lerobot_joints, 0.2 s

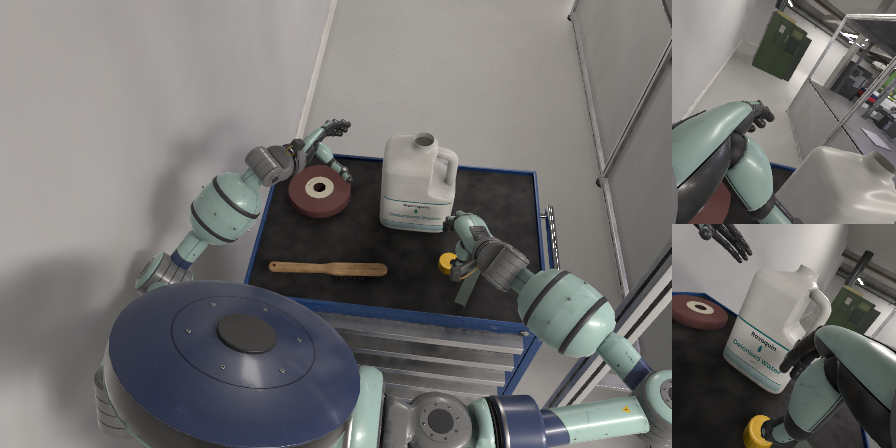R joints 86 80 -88 130 -130 42 -124, 517 -264 119, 28 21 -94, 92 21 32, 61, tips 15 9 124, 21 84 126, 4 84 125, -13 85 122. L joints 58 18 -40 96 43 -59 83, 667 -31 216, 15 -87 -47, -99 -17 0, 96, tips 15 34 108, 21 -128 109, 4 -128 110, -13 -129 106. Torso joints 454. Camera -211 -144 1122, 60 11 -80, 14 -99 -2
{"right_j1.pos": 85.8, "right_j2.pos": 80.3, "right_j3.pos": -88.1, "right_j4.pos": 130.2, "right_j5.pos": -129.7, "right_j6.pos": 41.8, "right_j7.pos": -123.8, "right_grip.pos": 63, "right_thumb_x.pos": 15.2, "right_thumb_y.pos": 8.8, "right_thumb_z.pos": 124.2, "right_index_x.pos": 21.4, "right_index_y.pos": 84.4, "right_index_z.pos": 125.8, "right_middle_x.pos": 4.4, "right_middle_y.pos": 84.4, "right_middle_z.pos": 124.9, "right_ring_x.pos": -12.6, "right_ring_y.pos": 84.5, "right_ring_z.pos": 122.0, "left_j1.pos": 58.0, "left_j2.pos": 18.5, "left_j3.pos": -39.5, "left_j4.pos": 95.7, "left_j5.pos": 43.0, "left_j6.pos": -59.2, "left_j7.pos": 83.4, "left_grip.pos": 100, "left_thumb_x.pos": 14.6, "left_thumb_y.pos": 34.2, "left_thumb_z.pos": 107.7, "left_index_x.pos": 21.2, "left_index_y.pos": -127.7, "left_index_z.pos": 109.0, "left_middle_x.pos": 3.9, "left_middle_y.pos": -128.3, "left_middle_z.pos": 109.8, "left_ring_x.pos": -12.8, "left_ring_y.pos": -129.2, "left_ring_z.pos": 106.2, "t1.pos": 453.6}

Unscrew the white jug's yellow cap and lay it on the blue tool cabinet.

{"right_j1.pos": 85.1, "right_j2.pos": 83.3, "right_j3.pos": -86.6, "right_j4.pos": 134.6, "right_j5.pos": -136.5, "right_j6.pos": 41.0, "right_j7.pos": -119.5, "right_grip.pos": 63, "right_thumb_x.pos": 14.8, "right_thumb_y.pos": 9.0, "right_thumb_z.pos": 124.1, "right_index_x.pos": 21.1, "right_index_y.pos": 84.9, "right_index_z.pos": 125.3, "right_middle_x.pos": 4.0, "right_middle_y.pos": 85.1, "right_middle_z.pos": 125.1, "right_ring_x.pos": -12.5, "right_ring_y.pos": 84.7, "right_ring_z.pos": 122.0, "left_j1.pos": 58.0, "left_j2.pos": 18.4, "left_j3.pos": -39.6, "left_j4.pos": 95.5, "left_j5.pos": 43.0, "left_j6.pos": -59.1, "left_j7.pos": 83.3, "left_grip.pos": 100, "left_thumb_x.pos": 14.8, "left_thumb_y.pos": 34.2, "left_thumb_z.pos": 107.7, "left_index_x.pos": 21.1, "left_index_y.pos": -128.5, "left_index_z.pos": 108.2, "left_middle_x.pos": 4.1, "left_middle_y.pos": -128.3, "left_middle_z.pos": 110.6, "left_ring_x.pos": -12.7, "left_ring_y.pos": -128.8, "left_ring_z.pos": 106.0, "t1.pos": 453.6}
